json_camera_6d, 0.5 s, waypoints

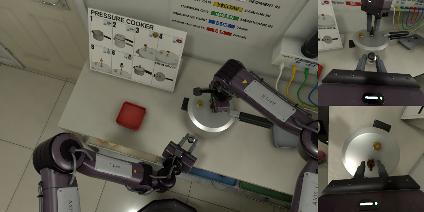R 217 -2 1000, -1 35 94, -13 -93 35, 34. L 121 128 951, 52 -54 66, 82 54 -20, 28. Camera 1912, 0 -35 -94
{"right": {"position": [0.217, -0.002, 1.000], "rotation": [-0.992, 0.120, -0.050, -0.130, -0.930, 0.345], "gripper": 0.034}, "left": {"position": [0.121, 0.128, 0.951], "rotation": [0.244, -0.645, -0.724, 0.818, 0.538, -0.203], "gripper": 0.028}}

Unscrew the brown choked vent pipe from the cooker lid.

{"right": {"position": [0.217, -0.002, 0.999], "rotation": [-0.599, -0.752, 0.275, 0.801, -0.560, 0.214], "gripper": 0.034}, "left": {"position": [0.121, 0.128, 0.951], "rotation": [0.244, -0.644, -0.725, 0.818, 0.538, -0.203], "gripper": 0.020}}
